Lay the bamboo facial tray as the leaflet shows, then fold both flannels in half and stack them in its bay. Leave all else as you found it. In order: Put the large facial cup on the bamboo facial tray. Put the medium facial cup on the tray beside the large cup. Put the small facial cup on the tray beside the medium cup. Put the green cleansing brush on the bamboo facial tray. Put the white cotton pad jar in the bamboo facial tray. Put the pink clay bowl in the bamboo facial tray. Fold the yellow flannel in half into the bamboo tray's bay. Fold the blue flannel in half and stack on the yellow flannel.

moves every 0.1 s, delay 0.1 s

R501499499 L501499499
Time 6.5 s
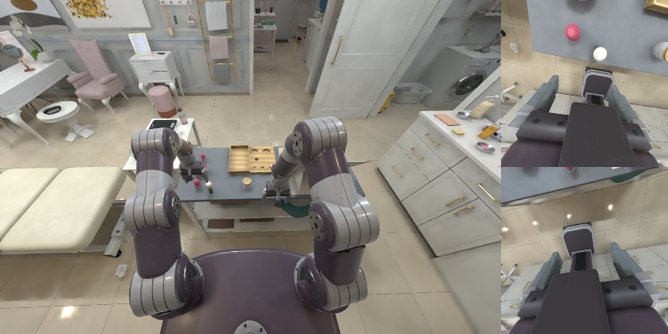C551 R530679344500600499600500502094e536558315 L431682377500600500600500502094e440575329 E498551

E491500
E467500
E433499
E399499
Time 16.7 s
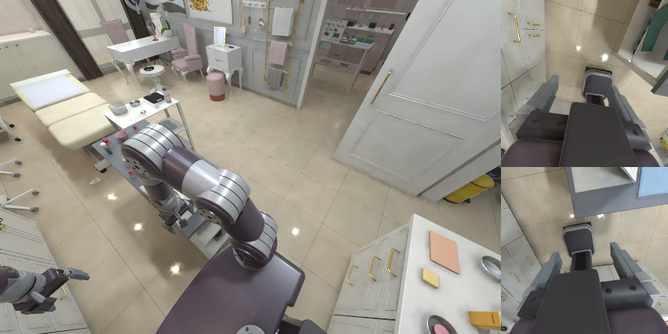C550 R428679323501600500558500581094e453558309 L342682263500600500558500581094e385575241 E445550

B491447529
B491443531
B491440533
B490437534
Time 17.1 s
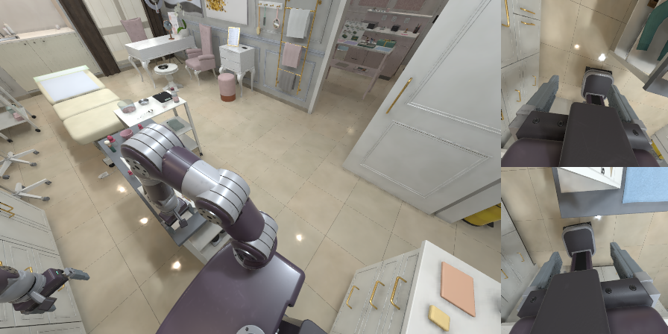C550 R428679322501600500558500581094e454558311 L342682263500600500558500581094e386575241 E445550

B490434535
B490432537
B490430538
B489428539
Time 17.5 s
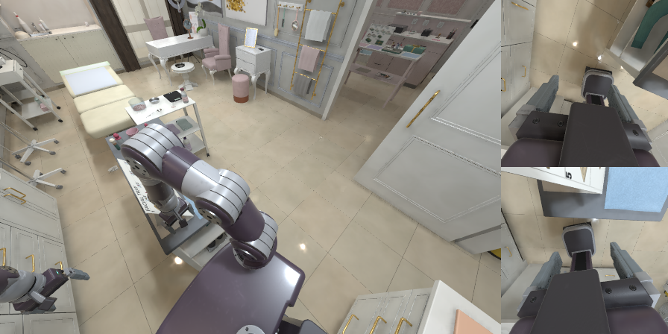C550 R427679322501600500558500581094e452558308 L342682263500600500558500581094e383575240 E445550

B489427540
B489426541
B488424541
B488423542
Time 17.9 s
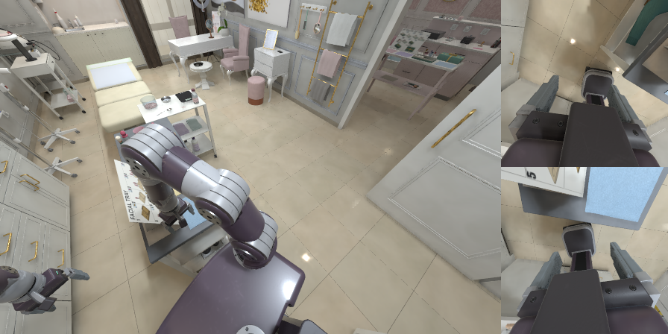C550 R427679323501600500558500581094e452558308 L342682263500600500558500581094e383575240 E445550

B489422542
B489422542
B488422542
B488423542
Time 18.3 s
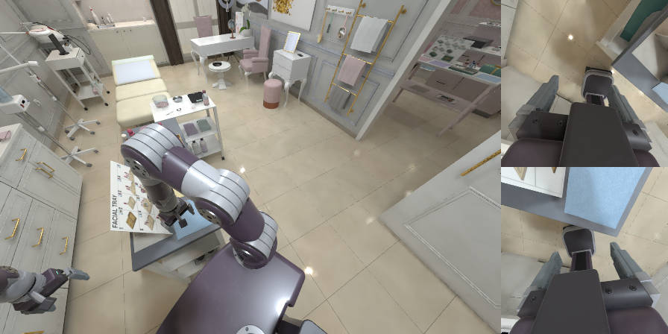C550 R427679322501600500558500581094e452558308 L342682263500600500558500581094e382575240 E445550

B489423542
B489423542
B489424541
B489426540
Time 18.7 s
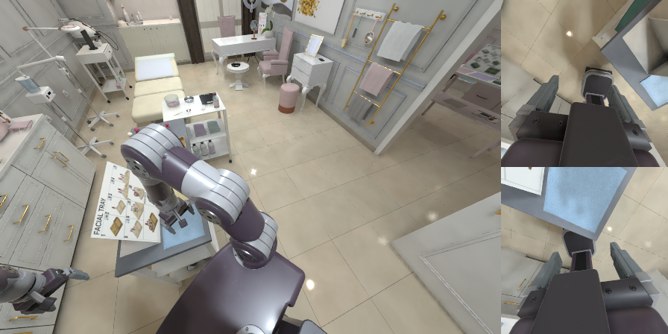C550 R427679322501600500558500581094e452558308 L342682263500600500558500581094e383575240 E445550

B489427539
B489430538
B490432537
B490434536
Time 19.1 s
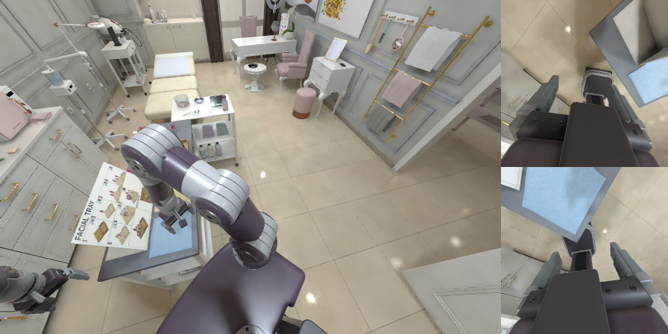C550 R427679322501600499558500581094e452558308 L342682263500600500558500581094e383575240 E445550

B490436535
B490439533
B491442532
B492446530
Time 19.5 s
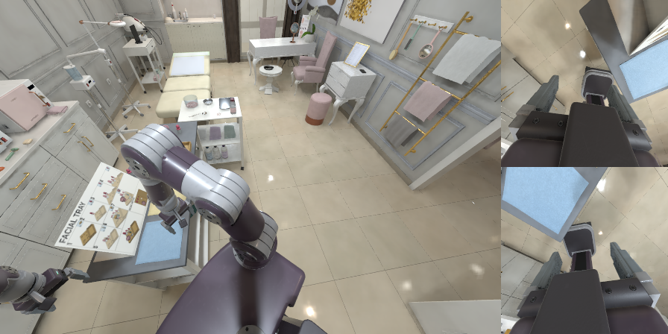C550 R427679322501600499558500581094e452558308 L342682263500600500558500581094e383575240 E445550

B492449528
B492452526
B493456524
B493460521
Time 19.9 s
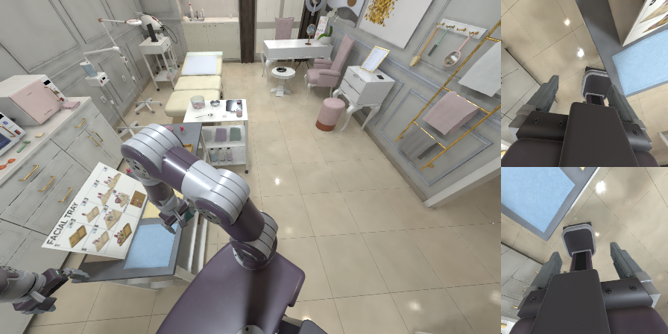C550 R427679322501600499558500581094e452558309 L342682263500600500558500581094e384575240 E445550

B494464519
B495469517
B495473515
B496477513
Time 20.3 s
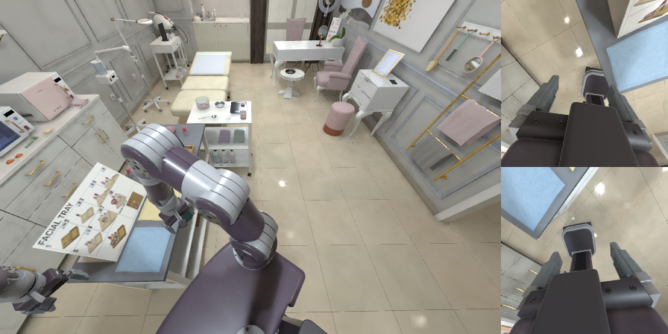C550 R427679322501600499558500581094e452558309 L342682262500600500558500581094e384575240 E445550

B497481510
B498486508
B498491505
B499495503
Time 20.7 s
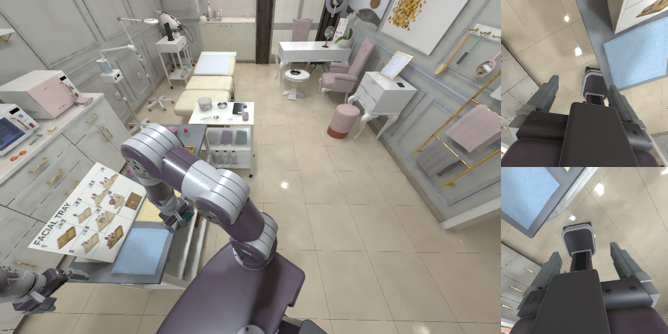C550 R427679322501600499558500581094e453558310 L342682262500600500558500581094e385575241 E445550

hold
hold
hold
hold
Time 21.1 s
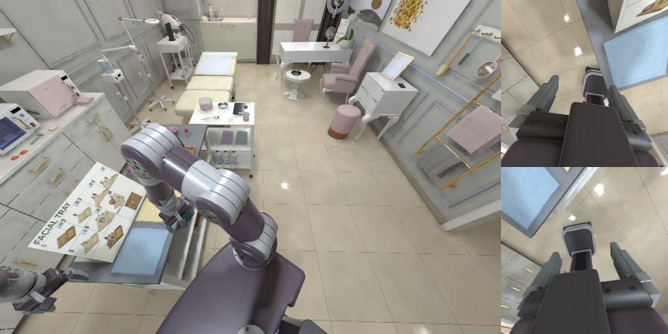C550 R428679322501600500558500581094e454558310 L342682263500600500558500581094e386575241 E445550

hold
E503500
E519499
E548498
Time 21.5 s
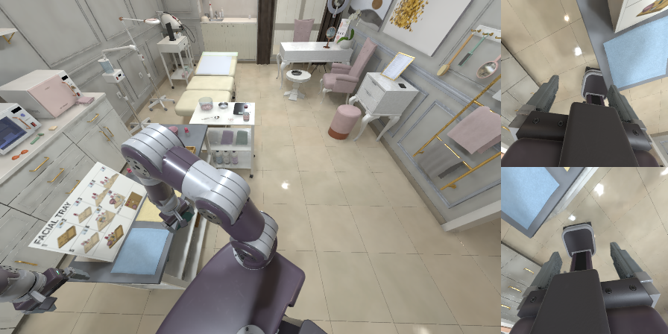C550 R428679323501600500559500581094e454558310 L342682264500600500559500581094e386575242 E445550

E583497
E614496
E634495
E640495
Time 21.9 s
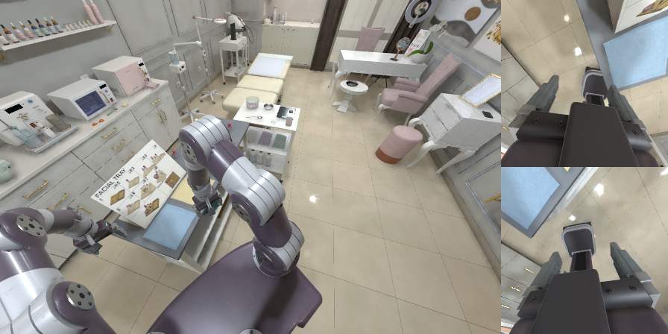C549 R463680341501600499583500556094e484559321 L362682315500600500582500557094e396575279 E465549

E629495
E605496
E570498
hold
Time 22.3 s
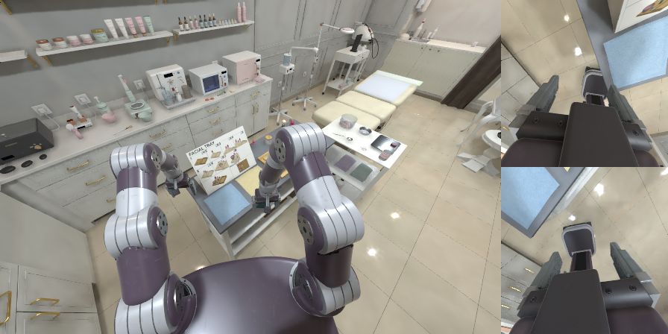C548 R523680345500600499600500508094e531559317 L423683372500600500600500508094e434575325 E495548

hold
hold
hold
hold
hold
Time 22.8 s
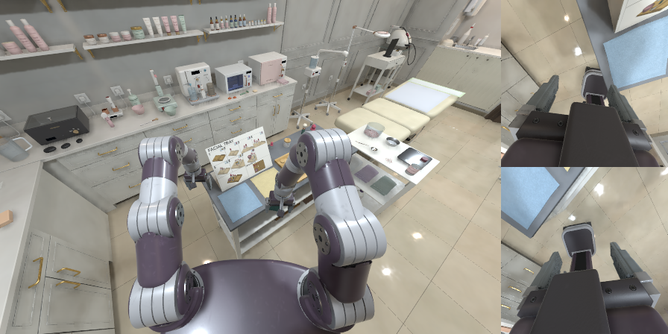C548 R533680342500600499600500499094e538559314 L435683378500600500600500499094e443576330 E500548

hold
B501498501
B503494503
B505489505
B508483508
B510477511
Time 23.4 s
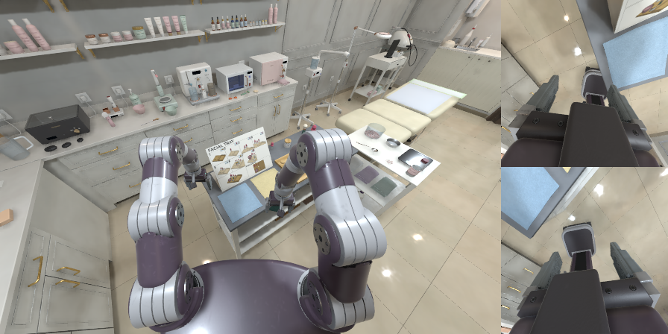C548 R534680342500600499600500499094e539559314 L436683379500600500600500499094e444576330 E500548

B513472513
B516467516
B518462518
B520458520
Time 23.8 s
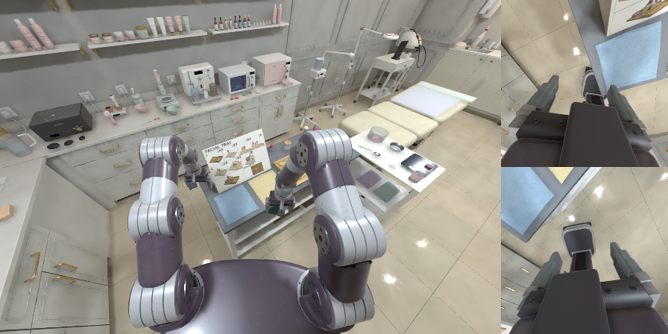C548 R534680343500600499600500499094e539559314 L436683379500600500600500499094e443576331 E500548

B522454522
B524449525
B526445526
B528442528
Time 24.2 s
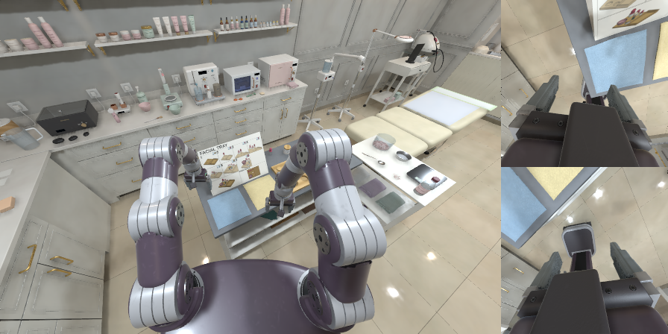C548 R534680342500600499600500499094e539559314 L436683378500600500600500499094e443576330 E500548

B530440529
B531437530
B532435531
B533433533
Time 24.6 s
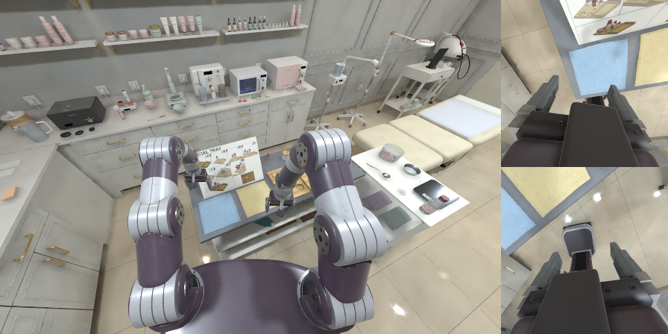C548 R533680342500600499600500499094e538559314 L435683379500600500600500499094e443576330 E500548

B533432533
B534430533
B534431533
B534431533
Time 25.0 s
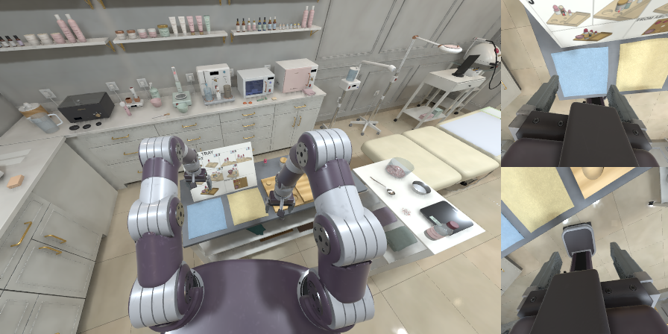C548 R533680342500600499600500499094e538559314 L435683378500600500600500499094e443576330 E500548

B534431533
B534432533
B533434532
B531436531
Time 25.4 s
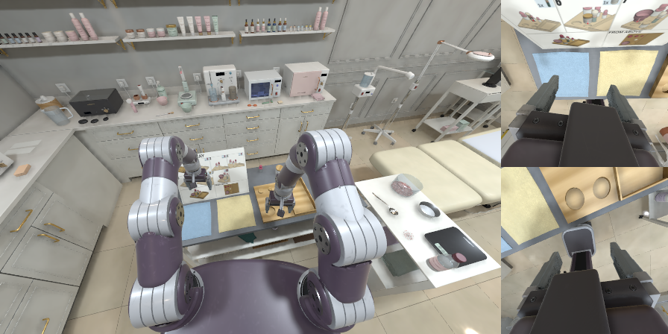C548 R533680342500600499600500499094e538559314 L435683378500600500600500499094e442576330 E500548

B530438530
B529441529
B527444527
B525447525
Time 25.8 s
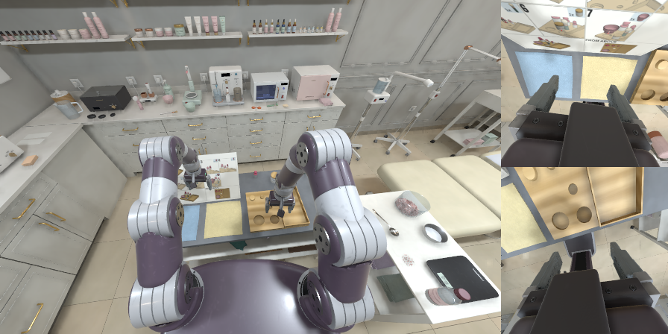C548 R533680342500600499600500499094e538559314 L435683378500600500600500499094e442575330 E500548

B523451523
B522455521
B519460519
B517465517
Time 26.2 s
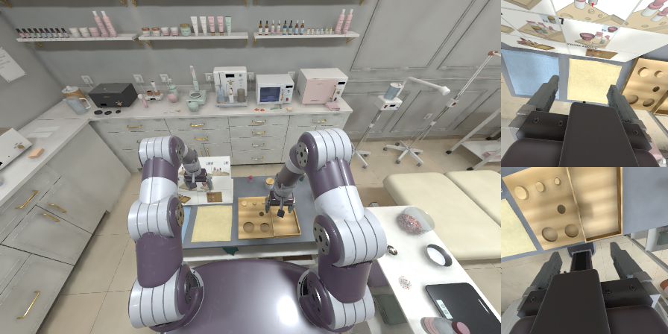C548 R533680342500600499600500499094e538559314 L435683378500600500600500499094e442575330 E500548

B514470515
B512475513
B509480510
B507485507
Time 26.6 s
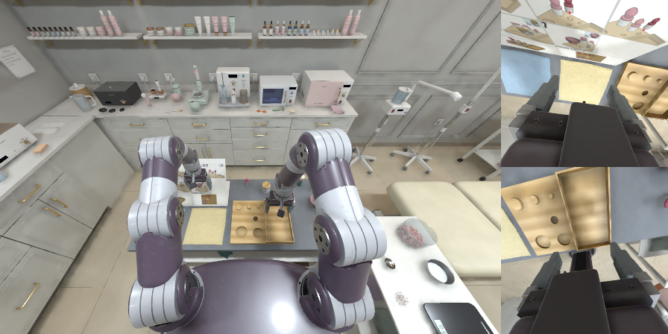C548 R533680342500600499600500499094e537559313 L435683378500600500600500499094e442575329 E500548

B504491504
hold
hold
hold
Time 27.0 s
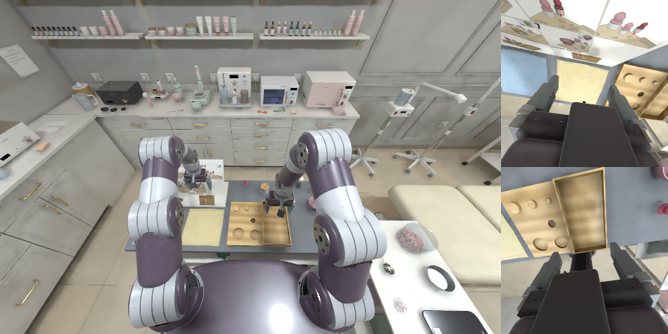C548 R533680342500600499600500499094e537559313 L435683378500600500600500499094e442575329 E500548

R499500499
R501503500e500504501 Le500502500
R502506500e500507501 L502498500e501503498
R501509499e500510500 Le501504497
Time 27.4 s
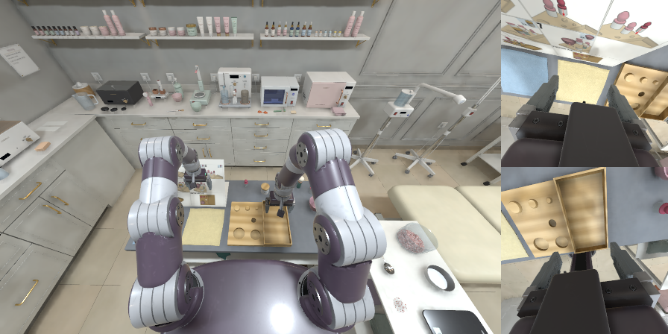C548 R533680342500600499600500499094e539559314 L436683378500600500600500499094e443576330 E500548

R500511498e500512500 Le501505496
R500513498e500515500 Le501506495
R500516498e500518500 Le501508495
R501518499e500520500 Le501509494
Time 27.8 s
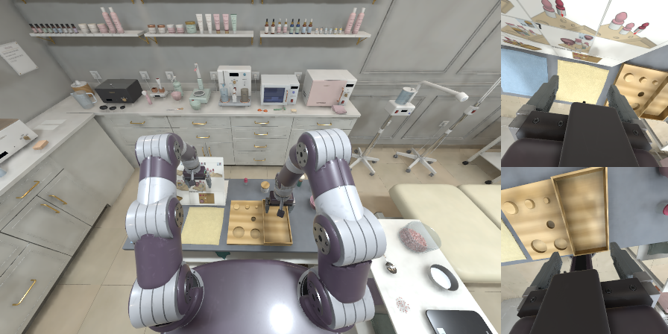C548 R533680342500600499600500499094e538559314 L435677378500600501600500499094e443572328 E500548

R501519499e500521501 Le501510494
R501521499e500522501 Le501510494
R500521499e500522502 Le501510494
R500521499e500522502 Le501511494
